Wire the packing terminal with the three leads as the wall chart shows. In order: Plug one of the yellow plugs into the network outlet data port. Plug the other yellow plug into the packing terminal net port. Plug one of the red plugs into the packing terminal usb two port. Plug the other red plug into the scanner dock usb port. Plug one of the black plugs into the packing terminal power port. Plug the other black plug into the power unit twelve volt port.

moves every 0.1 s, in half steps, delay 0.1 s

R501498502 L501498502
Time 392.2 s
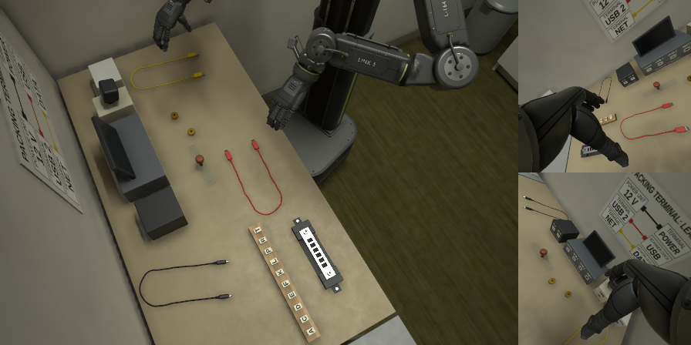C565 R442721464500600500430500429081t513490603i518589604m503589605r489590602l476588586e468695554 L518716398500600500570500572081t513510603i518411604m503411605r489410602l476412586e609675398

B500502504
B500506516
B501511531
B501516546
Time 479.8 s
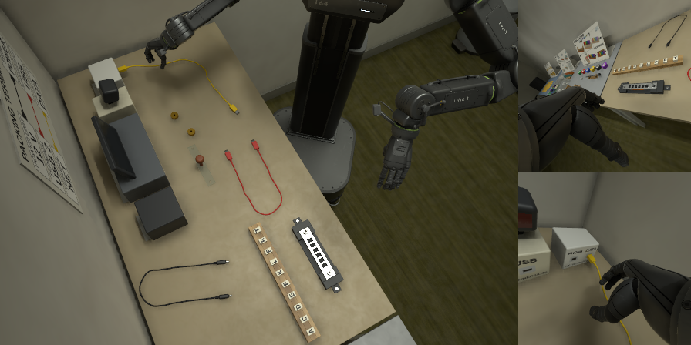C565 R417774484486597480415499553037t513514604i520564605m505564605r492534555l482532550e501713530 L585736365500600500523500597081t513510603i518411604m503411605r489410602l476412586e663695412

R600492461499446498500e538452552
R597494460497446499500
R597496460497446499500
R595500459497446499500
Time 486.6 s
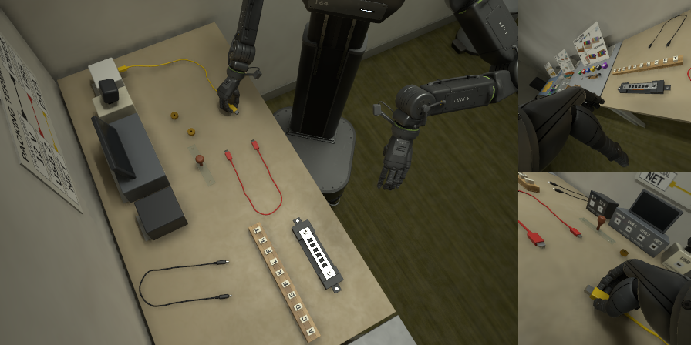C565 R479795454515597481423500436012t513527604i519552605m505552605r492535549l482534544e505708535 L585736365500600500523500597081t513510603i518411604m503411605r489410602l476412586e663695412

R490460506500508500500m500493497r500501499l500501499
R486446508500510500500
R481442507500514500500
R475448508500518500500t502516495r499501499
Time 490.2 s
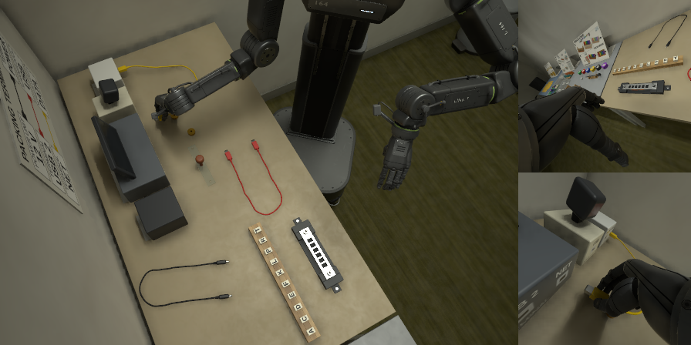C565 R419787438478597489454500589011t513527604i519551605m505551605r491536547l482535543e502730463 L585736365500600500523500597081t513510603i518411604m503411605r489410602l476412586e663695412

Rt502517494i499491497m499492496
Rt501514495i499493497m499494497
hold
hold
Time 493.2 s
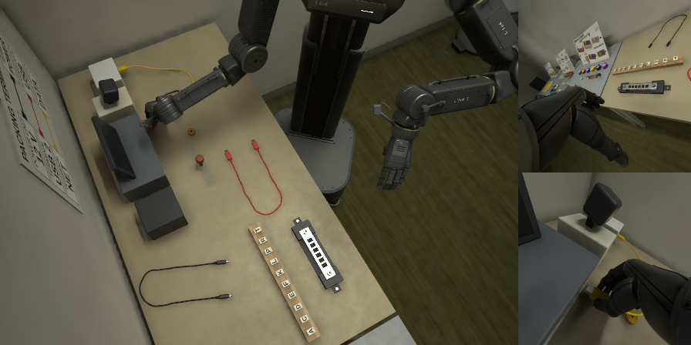C565 R412788434478597489455500589012t513527604i519551605m505552605r491536547l482535543e494728458 L585736365500600500523500597081t513510603i518411604m503411605r489410602l476412586e663695412

R496500500
hold
hold
hold
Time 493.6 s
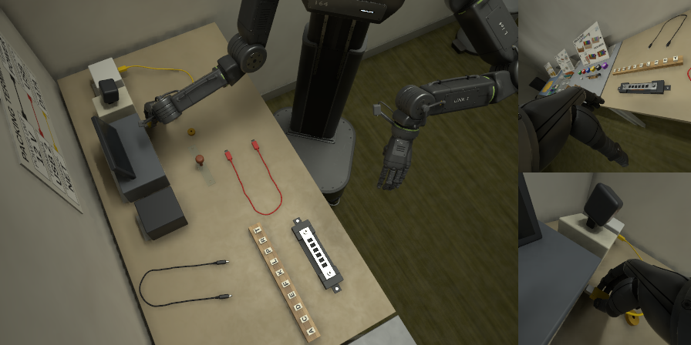C565 R411788434478597489455500589012t513527604i519551605m505552605r491536547l482535543e494728458 L585736365500600500523500597081t513510603i518411604m503411605r489410602l476412586e663695412

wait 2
R498498501
R497498499
R495498499
R492498498
R492498498t503516495i500492498m500492497
R489498497t504518494i499491498m500491496
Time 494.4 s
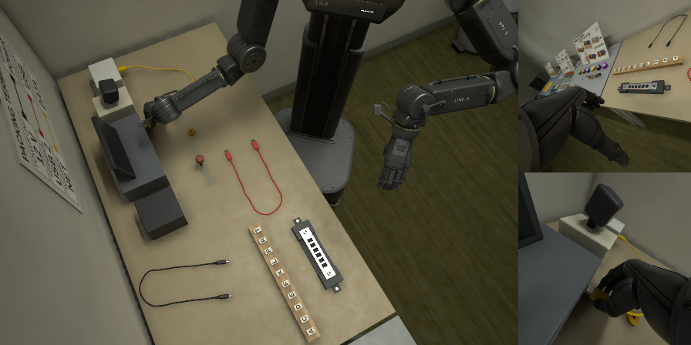C565 R411788433478597489455500589012t512527604i519551605m505551605r491536547l482535543e493728457 L585736365500600500523500597081t513510603i518411604m503411605r489410602l476412586e663695412

Rt504521492i499490496m500490495
R488500496501500502500i499490496
Rt505521492
R490498495i499491497
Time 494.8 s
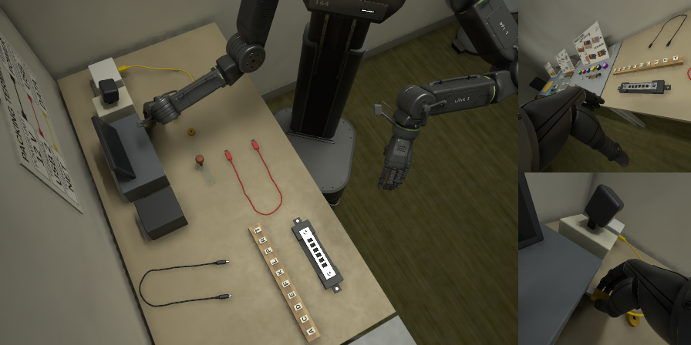C565 R410788433478597490455499589011t510527604i520550605m505551604r491536547l482535543e492727457 L585736365500600500523500597081t513510603i518411604m503411605r489410602l476412586e663695412

hold
R493498497498500501500t508521492
hold
hold
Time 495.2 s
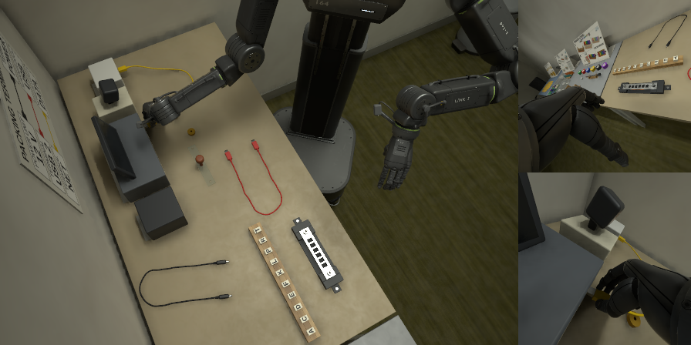C565 R410788433478597490455499589010t510527604i520550605m505551604r491536547l482535543e492727457 L585736365500600500523500597081t513510603i518411604m503411605r489410602l476412586e663695412

R495500499
R498500501t509521492
R501500502
R505500504
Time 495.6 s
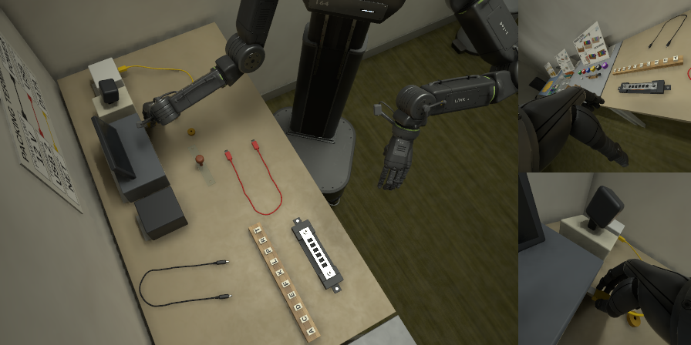C565 R410788433478597490455499589010t511527604i520550605m505550604r491536547l482535543e492727457 L585736365500600500523500597081t513510603i518411604m503411605r489410602l476412586e663695412

R508500505
R509498506
R511498507t506517494i498491497m499493497
R511498507t504514495i498492497m499494498
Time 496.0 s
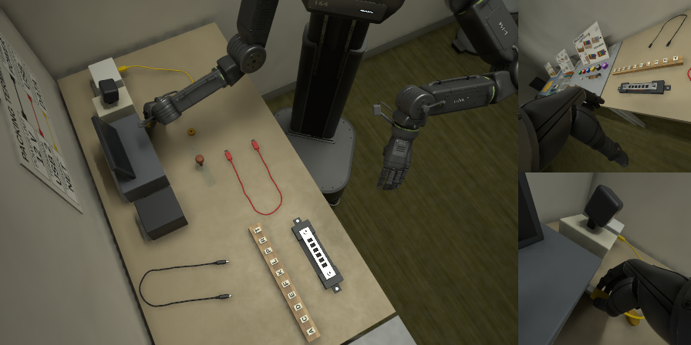C565 R411788433478597490455499589011t514528604i521551605m505550604r491536547l482535543e494728458 L585736365500600500523500597081t513510603i518411604m503411605r489410602l476412586e663695412

Rm499495498
Ri498491497
Rt502514496
hold
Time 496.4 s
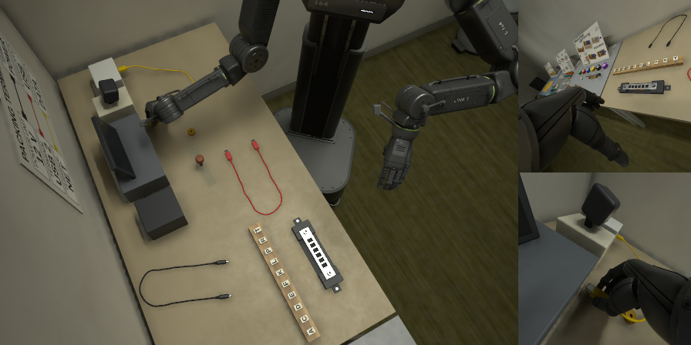C565 R412788434478597490455499589011t515528604i520552605m504550604r491536547l482535543e495728458 L585736365500600500523500597081t513510603i518411604m503411605r489410602l476412586e663695412

hold
Rt501514496m501496499 Le502490492
Le505470481
Le507452470
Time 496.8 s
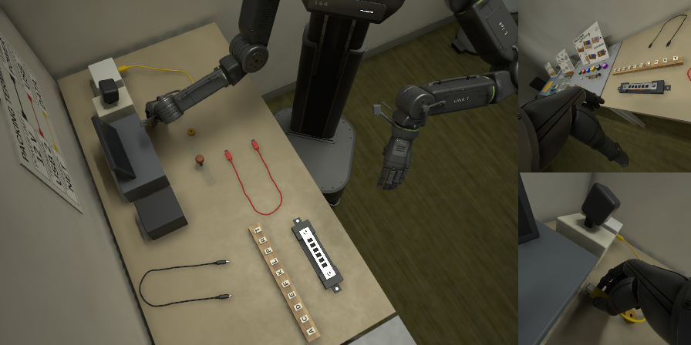C565 R412788434478597490455499589011t515528605i520552605m505550605r491536547l482535543e495728458 L585736365500600500523500597081t513510603i518411604m503411605r489410602l476412586e663693411

Le509440464
Le506436464
L501498502e503436463
L495500503500502500500e497444464
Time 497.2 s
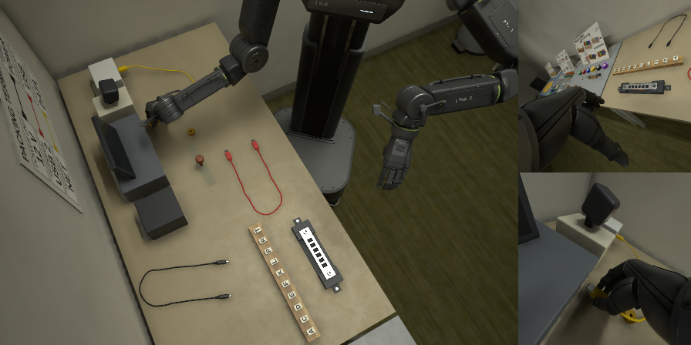C565 R412788434478597490455499589011t515528605i520552605m505550605r491536547l482535543e495728458 L585736365500600500523500597081t513510603i518411604m503411605r489410602l476412586e664684406

Rt501513495m499495497 L483502503497506499500
R499500503500498500500 L466504502495512499500e475488471
L444508501491518501500
R499500503500496500500 L426510501487524501500
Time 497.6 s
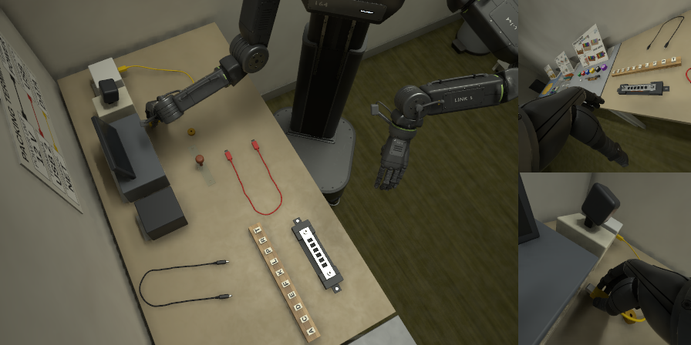C565 R412788434478597490455499589011t514527604i520552605m504550604r491536547l482535543e495729458 L582736365501600498527502596081t513510603i518411604m503411605r489410602l476412586e661681401

R499500503500496500500 L409512501484530500500
R501500502500494500500 L400512500482534501500
L395512500482534501500e431528467
R501498502500494500500 L393514501481534504500
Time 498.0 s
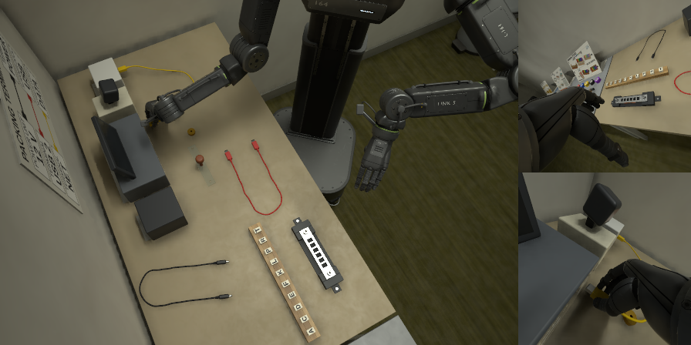C565 R412788434478597489452499588011t514527604i520552605m504550604r491536547l482535543e495729459 L566739364499599489544510589081t513510603i518411604m503410605r489410602l476412586e652686396

Rt501514496m500496499 L394514503480534505500
R501498502500494500500 L398518505480536505500
L401518506480534505500
R501498502499494498500 L404518507479534508500
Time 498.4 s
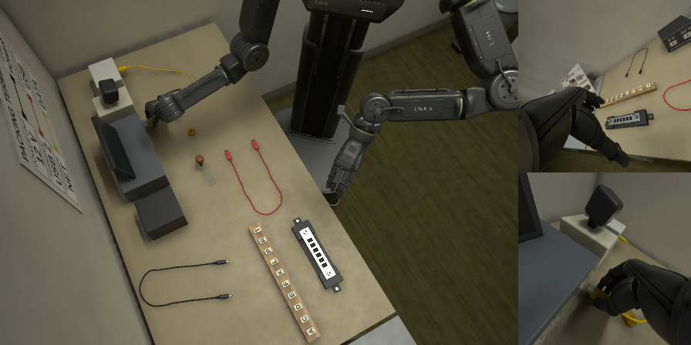C565 R412788434478597489450499587011t513528604i520552605m504551605r491536547l482535543e496728460 L551741364495598481557519580081t513510603i518411604m503410605r489410602l476412586e641690393

L405520513479534508500
R499500503500494500500 L407522516477534509500
L406524519477532509500
R501500502500494500500 L407528516477532512500
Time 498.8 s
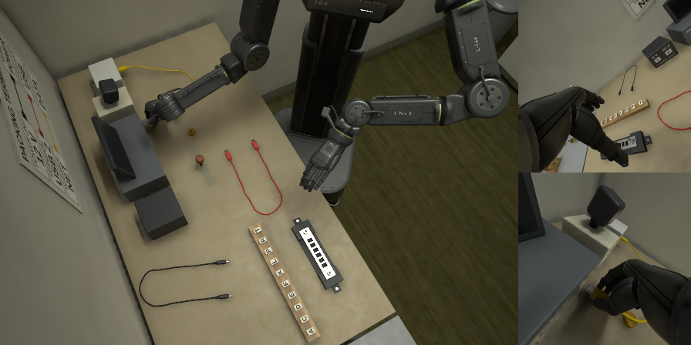C565 R412788434479597488448499585011t513528604i520552605m504551605r491536547l482535543e496729461 L536744365488595471569529566081t513510603i518411604m503410605r489410602l476412586e632696392

L407530516477530512500e439538507
R503498501500494500500 L410532517478530513500
L412532520478530513500
R501496502500494500500 L413532522479528515500
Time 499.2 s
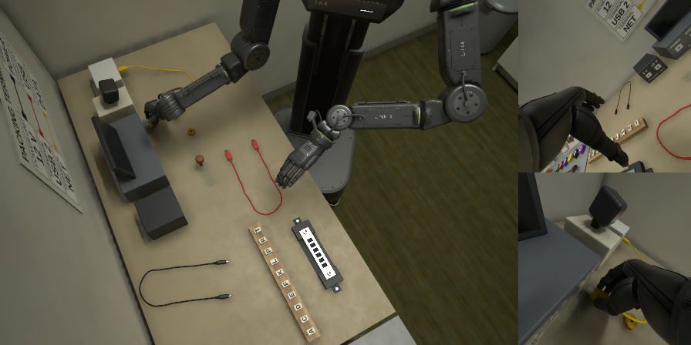C565 R412788434480597488445499584011t513528604i520552605m504551605r491536547l482535543e496729461 L521749367477590463577540550081t513510603i518411604m503410605r489410602l476412586e622702394

R501498502 L415532521477528516500
R501498502500494500500 L416532523478528518500e439546534
L417534522478526518500
R503498501500494500500 L417534522479526520500
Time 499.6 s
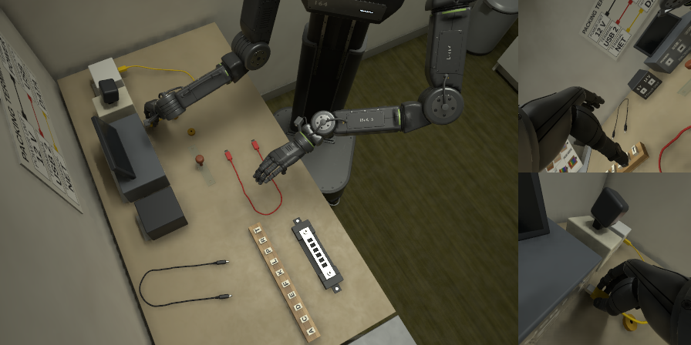C565 R412788434480597487443499582011t513528604i520552605m504551605r491536547l482535543e497730462 L507754370464583457579552532081t513510603i518411604m503410605r489410602l476412586e613709399

L417534522479526520500e430556566
R501498502498494501500 L418534524482524520500e424552572
L423536523485522518500e417534560
R502498503500496500500 L426538524487522517500
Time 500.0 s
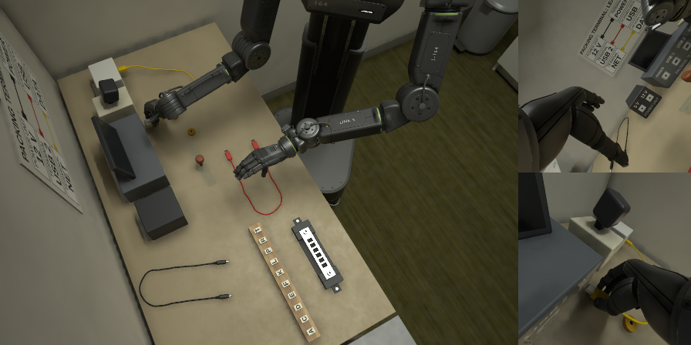C565 R412788434480597486441499581011t513528604i520552605m504551605r491536547l482535543e497730463 L493758372449573454576563516081t513510603i518411604m503410605r489410602l476412586e601716408

R502498503500496500500 L431536521489522516500
R502498503500496500500 L436528518491522517500
R501498502500496500500 L445520514493518516500
R504498502 L461510512496514512500
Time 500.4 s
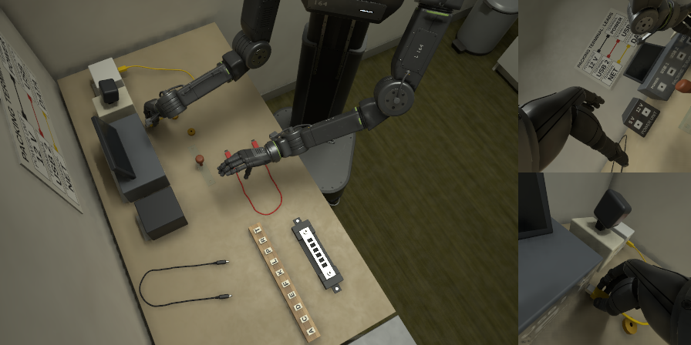C565 R412788434481597486439500579011t513528604i520552605m504551605r491536547l482535543e497730464 L480764375437564457571571503081t513510603i518411604m503410605r489410602l476412586e586712409

R504498502 L476502507497510507500
L489498504
hold
hold
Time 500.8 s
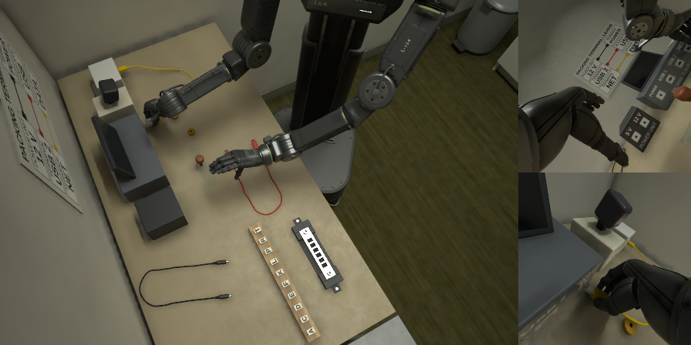C565 R412788434481597486438500579011t513528604i520552605m504551605r491536547l482535543e498730464 L477765376433562459569573499081t513510603i518411604m503410605r489410602l476412586e579710411

hold
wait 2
L504498502
R503496501 L507496503
hold
